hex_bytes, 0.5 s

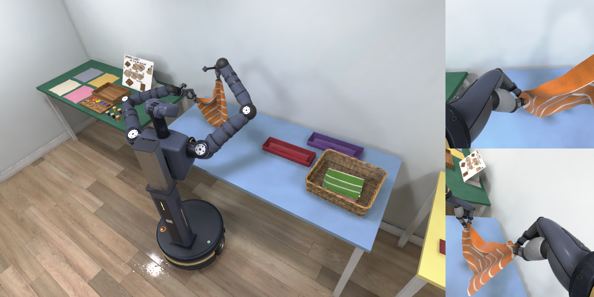R -117 873 1585, -5 97 24, -18 -25 95, 0, tips 14 38 126, 17 51 126, 6 45 63, -11 43 56, -22 42 51. L -303 1092 1686, 53 84 -12, -31 6 -95, 0, tips 13 -40 125, 17 -51 125, 7 -45 63, -10 -43 56, -22 -42 51. Base. Camera 1336, -7 69 72, 99 10 0

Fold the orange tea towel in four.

7F57B88AB7F18D84B9FFF8008008008008008008008008008008008008008008007748525E28086C9837FFF800800800800800800800800800800800800800800800800800800
